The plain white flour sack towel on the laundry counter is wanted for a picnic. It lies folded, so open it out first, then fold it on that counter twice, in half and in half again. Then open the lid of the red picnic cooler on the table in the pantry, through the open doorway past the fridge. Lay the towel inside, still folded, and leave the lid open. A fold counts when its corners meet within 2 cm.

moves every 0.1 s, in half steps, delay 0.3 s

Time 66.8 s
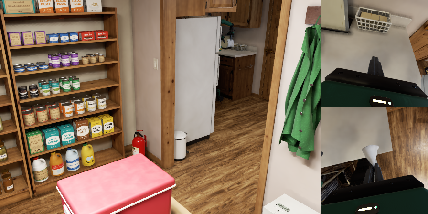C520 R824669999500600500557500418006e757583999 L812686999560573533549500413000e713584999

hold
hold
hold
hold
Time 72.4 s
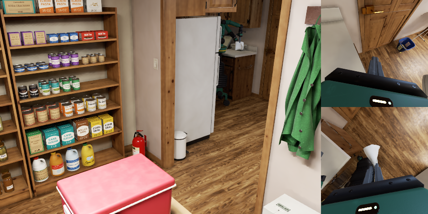C520 R844669999500600500504500400006e768583999 L867686999568573496494500400000e773584999

B518458416
B519458416
B519458416
B519457416
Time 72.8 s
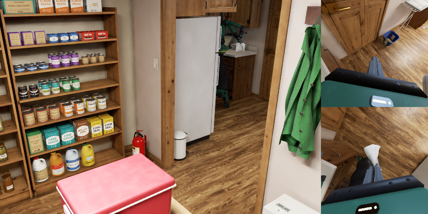C520 R836669999500600500479500402006e763583999 L872686999565573479469500405000e791584999

B518458417
B518459418
B518459419
B518460421
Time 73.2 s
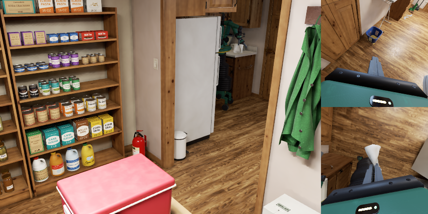C520 R817669999500600500454500411005e754583999 L866686999557573463446500416000e802584999

B517462424
B516463426
B516464429
B515466433
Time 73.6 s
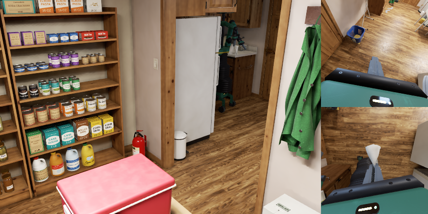C520 R790669999500600500434500425005e740583999 L847686999546573450427500432000e805584999

B514468436
B514470440
B513473445
B512475449
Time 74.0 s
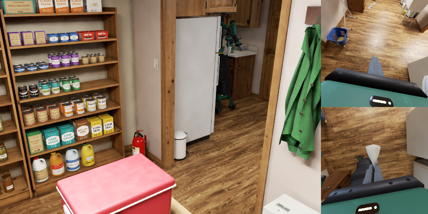C520 R761669999500600500419500441005e724583999 L822686999534573441414500450000e802584999

B511477454
B510480459
B509482464
B507485469
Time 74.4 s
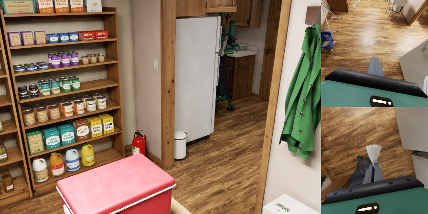C520 R735669999500600500410500456005e710583999 L797686999524573436406500466000e795584999

B506488475
B505490480
B504493486
B502496492
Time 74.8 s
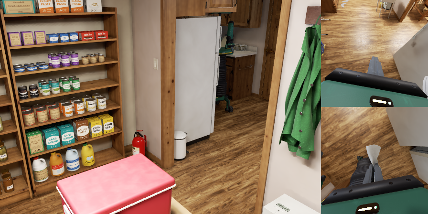C520 R715669999500600500405500468005e699583999 L777686999516573434403500477000e787584999

hold
B503500500
B508501500
B513502499
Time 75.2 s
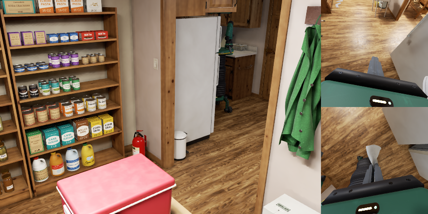C520 R709669999500600500404500471005e697583999 L771686999513573433402500481000e785584999

B518502499
B523503499
B528503499
B533503499
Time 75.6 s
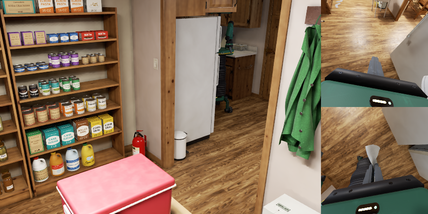C520 R711669999500600500404500471005e699583999 L773686999513573433402500481000e787584999

B537504498
B541505498
B545505498
B549505497
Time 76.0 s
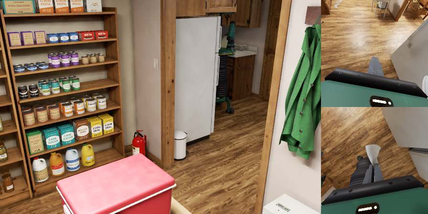C520 R715669999500600500404500472005e702583999 L777686999513573433402500482000e791584999

B553506497
B556506497
B559506497
B562506497
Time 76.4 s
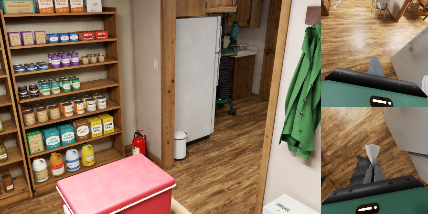C520 R722669999500600500404500472005e710583999 L783686999512573433402500482000e798584999

B565507496
B567507496
B569507497
L502498502 B570508497
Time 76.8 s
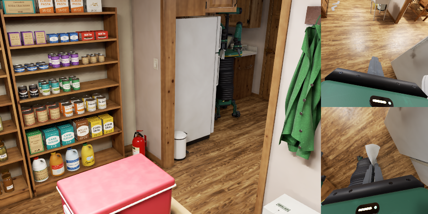C520 R730669999500600500404500473005e719583999 L792686999511573433401500483000e808584999

B571508496
B573508496
B574507496
B573508496
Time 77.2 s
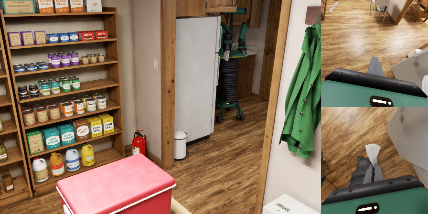C520 R740669999500600500403500474005e730583999 L802686999511573433401500484000e819584999

B573508496
B573508496
B572507496
B570507496
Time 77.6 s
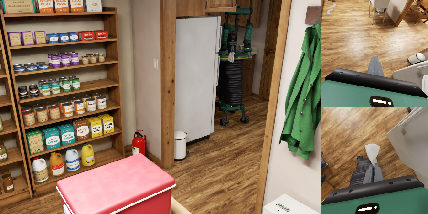C520 R751669999500600500403500476005e741583999 L812686999510573433401500486000e830584999

B569507496
B567507497
B565507497
B562507497
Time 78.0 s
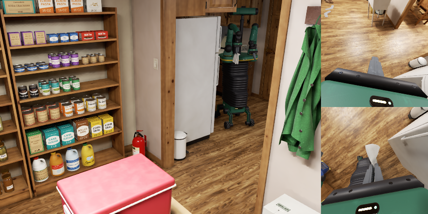C520 R760669999500600500403500477005e752583999 L822686999509573432401500487000e841584999

B560507497
B557506497
B553505497
B549505497
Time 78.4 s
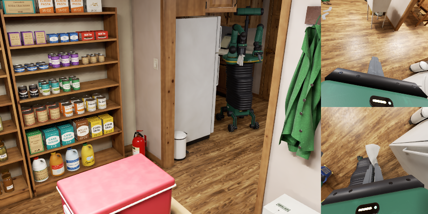C520 R769669999500600500402500478005e761583999 L830686999508573432401500488000e850584999

B546505497
B542505498
B538504498
B533503498
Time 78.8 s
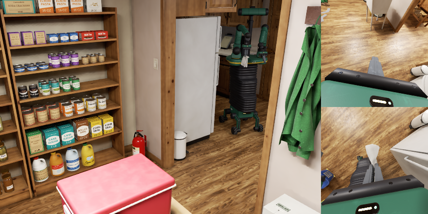C520 R776669999500600500402500479005e768583999 L837686999508573432401500489000e858584999

B528503499
B524503499
B519502499
B514501499
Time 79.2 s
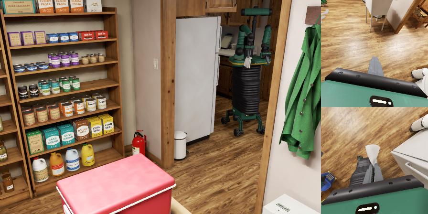C520 R780669999500600500402500479005e773583999 L841686999507573432401500489000e863584999

B509501499
hold
B502500499
B505500498
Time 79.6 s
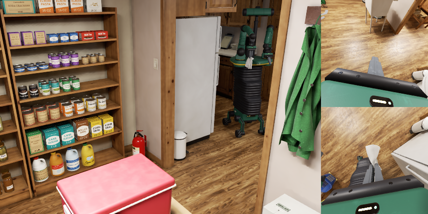C520 R783669999500600500402500480005e776583999 L844686999507573432401500490000e866584999

B509500495
B514500493
B518499491
B522499488
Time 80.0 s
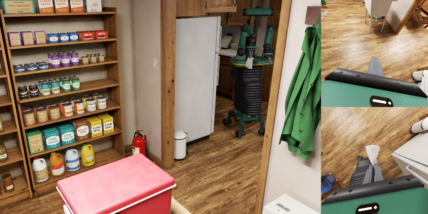C520 R783669999500600500402500480005e777583999 L844686999507573432400500490000e866584999

B526499486
B530499484
B534499481
B538498479
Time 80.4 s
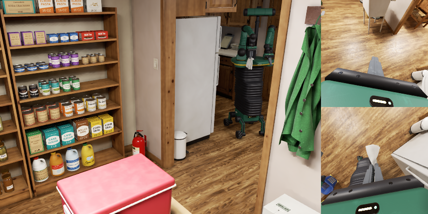C520 R781669999500600500401500483005e777583999 L842686999505573432400500493000e867584999

B542498478
B545498476
B548498474
B552497472
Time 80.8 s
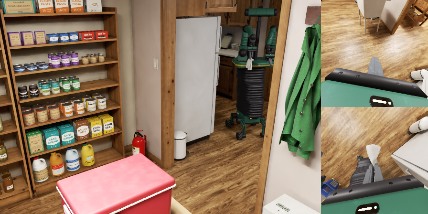C520 R777669999500600500401500488005e777583999 L837686999501573432400500498000e867584999

B555497471
B557497469
B560497468
B563497467
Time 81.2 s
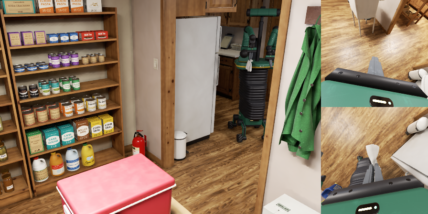C520 R771669999500600500400500496005e777583999 L829686999496573432400500506000e867584999

B565496465
B566496464
B568496463
B570496462
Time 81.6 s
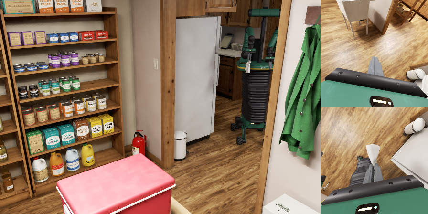C520 R761669999500600500400500506005e774583999 L816686999489573433401500516000e863584999

B572496462
B573496461
B573495461
B574495461
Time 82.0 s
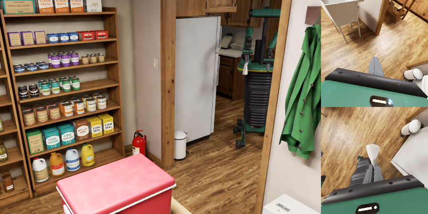C520 R747669999500600500402500517005e768583999 L799686999481573434404500527000e855584999

B574496460
B574496460
B574495460
B574495460
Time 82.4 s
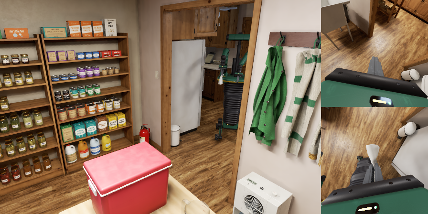C520 R729669999500600500404500529005e759583999 L776686999474573437408500539000e843584999

B574496460
B573496461
B571495462
B570496463
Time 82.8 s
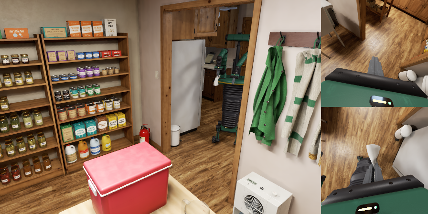C520 R706669999500600500409500542005e744583999 L747686979465573441414500551000e821584999

B568496463
B566496464
B564496466
B562497467
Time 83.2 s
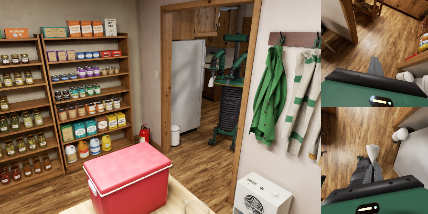C520 R686669999500600500414500551005e732583999 L722686961459573445420500560000e805584999

B560497468
B557497469
B554497471
B551497473
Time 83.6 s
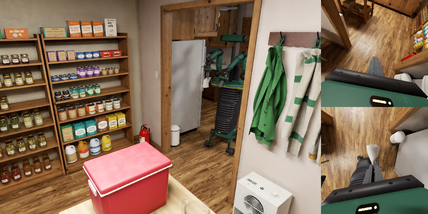C520 R664669999500600500420500560005e717583999 L695686944454573450427500568000e783584993

B548498474
B545498476
B541498478
B537498480
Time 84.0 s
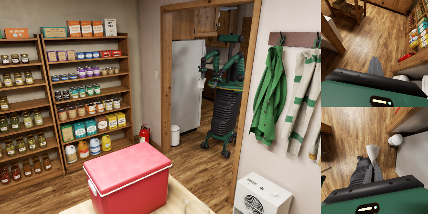C520 R645669990500600500426500567005e702583999 L670686933449573454433500574000e763584973

B534499482
B530499484
B525499486
B521499488
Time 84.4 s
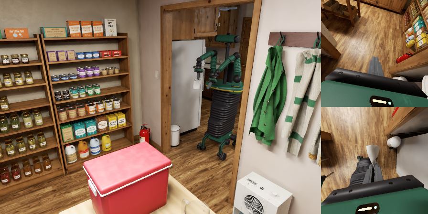C520 R630669984500600500431500572005e691583999 L651686925446573458438500579000e747584960

B518499491
B514500493
B509500495
hold
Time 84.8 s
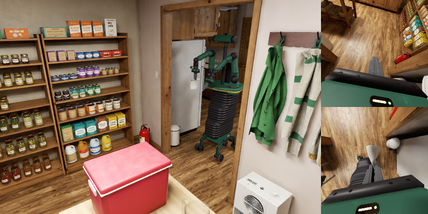C520 R620669981500600500434500575005e683583999 L639686922445573460442500581000e736584951

B502500499
B504500500
B509499500
B514499500
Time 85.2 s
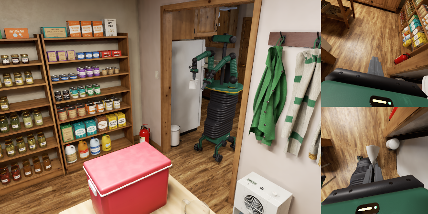C520 R616669980501600500435500576005e680583999 L634686920444573461443500582000e732584949

B519500501
B523499501
B528499501
B532499501
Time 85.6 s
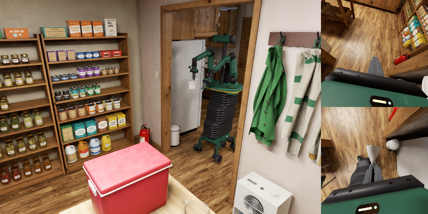C520 R614669978500600500435500576005e677583999 L632686919444573461443500582000e728584946

B536499501
B541498501
B545498501
B548498501
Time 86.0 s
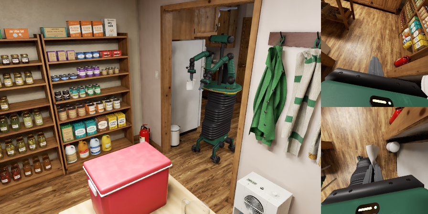C520 R604669970500600500435500576005e667583999 L623686911444573461443500582000e719584939

B552499501
B556498501
B558498502
B561498502
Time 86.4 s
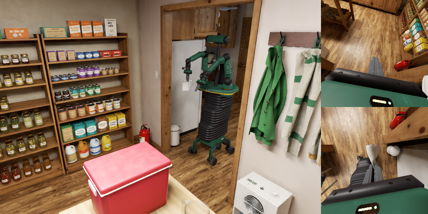C520 R589669958500600500435500576005e652583999 L607686898444573461443500582000e704584927

B564498501
B566497501
B568498502
B570498502
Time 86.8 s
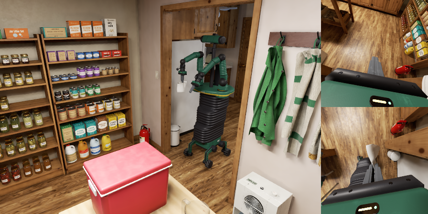C520 R569669941500600500434500575005e632583984 L588686882444573461442500582000e684584911

B571497502
B572497502
B573498502
B574498502
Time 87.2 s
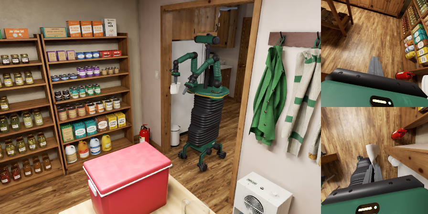C520 R546669922500600500434500575005e608583965 L565686862444573460442500581000e661584892

B574497502
B574497502
B573497502
B573498502
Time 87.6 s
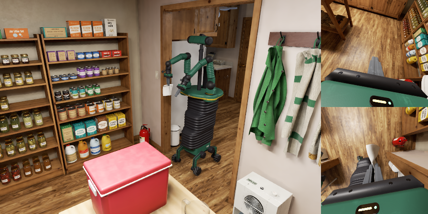C520 R521669901500600500434500575005e583583944 L540686841445573460441500581000e637584871

B572498501
B570497501
B568497502
B566498502
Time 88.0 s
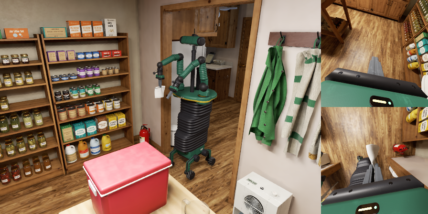C520 R496669879500600500433500574005e558583923 L515686820445573460441500581000e612584851

B564498502
B562498502
B559498501
B556498501
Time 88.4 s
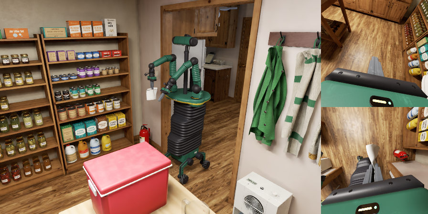C520 R472669859500600500433500574005e535583903 L492686800445573460441500580000e589584831

B552498501
B549498501
B545498501
B541499501
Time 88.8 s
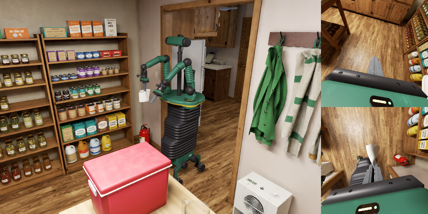C520 R452669841500600500432500574005e515583886 L473686782445573459440500580000e569584814

B537499501
B533499501
B529499501
B524499501
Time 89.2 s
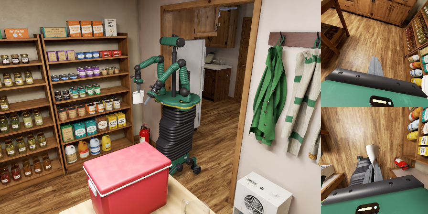C520 R435669827500600500432500573005e496583870 L456686768446573459440500580000e551584799

B520499501
B515499500
B510500500
B505500500
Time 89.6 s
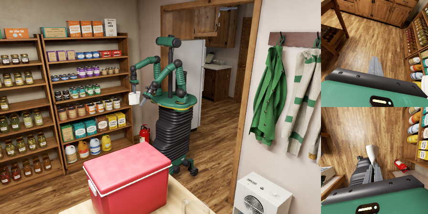C520 R427669819500600500432500573005e489583864 L448686760446573459440500580000e544584793

hold
hold
hold
hold
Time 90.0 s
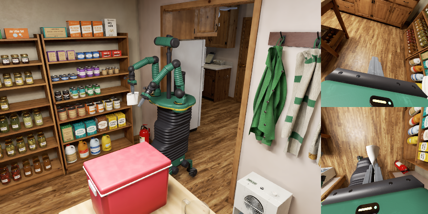C520 R423669816500600500432500573005e485583861 L444686757446573459440500580000e540584790

hold
hold
hold
B501500501
